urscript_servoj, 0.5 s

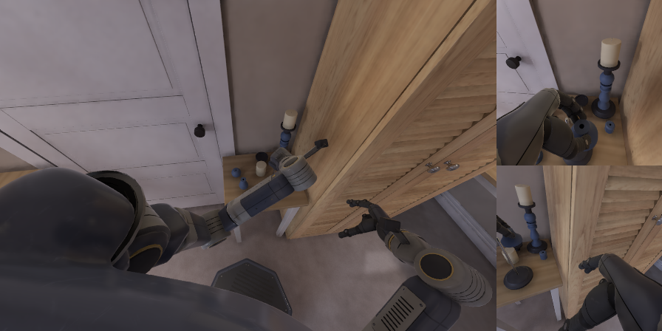R joints -4 -7 26 131 33 -88 10, 382 -189 983, 9 49 -87, 98 -18 0, 96, tips 15 -12 123, 23 106 124, 6 106 125, -10 40 66, -22 39 60. L joints -18 25 -24 99 -31 -98 98, 517 33 987, 42 -28 -86, -55 -84 0, 24, tips 15 -27 124, 24 -64 125, 6 -67 125, -10 -43 56, -22 -42 51. Torso joints 643. Base. Camera 101 28 1495, 55 23 -80, 39 -92 0
servoj([-0.0781, -0.1166, 0.4566, 2.2874, 0.5747, -1.5338, 0.1713]) # right
rq_move(0) # right
set_thumb([0.015, -0.012, 0.123]) # right
set_index([0.023, 0.106, 0.124]) # right
set_middle([0.006, 0.106, 0.125]) # right
set_ring([-0.010, 0.040, 0.066]) # right
set_little([-0.022, 0.039, 0.060]) # right
servoj([-0.3097, 0.4429, -0.4258, 1.7257, -0.5451, -1.7151, 1.7054]) # left
rq_move(192) # left
set_thumb([0.015, -0.027, 0.124]) # left
set_index([0.024, -0.064, 0.125]) # left
set_middle([0.006, -0.067, 0.125]) # left
set_ring([-0.010, -0.043, 0.056]) # left
set_little([-0.022, -0.042, 0.051]) # left
set_torso([0.643])
set_base([0.000, 0.000, 0.0000])

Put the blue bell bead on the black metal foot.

set_ring([-0.010, 0.040, 0.067]) # right
set_little([-0.021, 0.039, 0.060]) # right
servoj([-0.1963, 0.4038, -0.3704, 1.8268, -0.5087, -1.6834, 1.5517]) # left
rq_move(232) # left
set_thumb([0.016, -0.043, 0.120]) # left
set_index([0.022, -0.058, 0.123]) # left
set_middle([0.006, -0.058, 0.122]) # left
set_ring([-0.011, -0.043, 0.056]) # left
set_little([-0.021, -0.041, 0.051]) # left
set_base([0.000, 0.000, -0.0001])
